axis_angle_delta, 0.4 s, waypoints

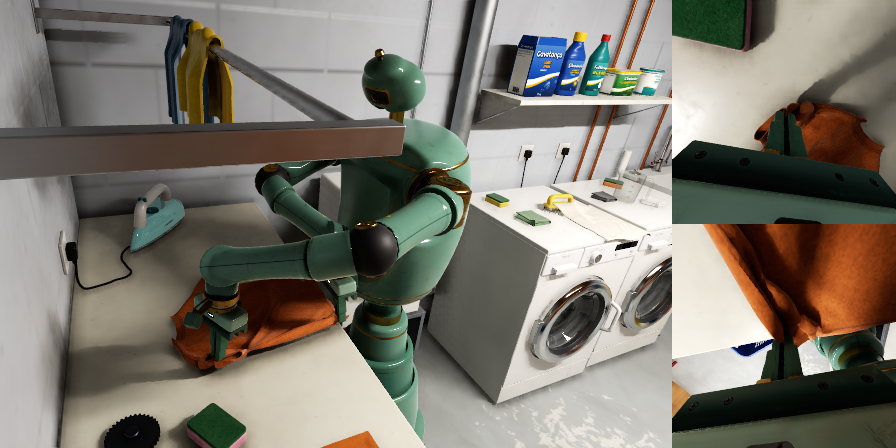R 246 176 944, -11 11 -99, -5 -99 -10, 4. L 557 230 966, 7 1 -100, 47 -88 3, 3. Base. Camera 686 967 1638, -41 -80 -44, -91 41 9

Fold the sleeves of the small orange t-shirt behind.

right position: 0.4 -0.5 0.7; rotation: 0.96 -0.21 0.17 2.8; gripper: 0.1
left position: -1.5 -0.7 2.5; rotation: 0.43 0.05 -0.90 5.4; gripper: 0.3
base: 0.0 0.0 0.0
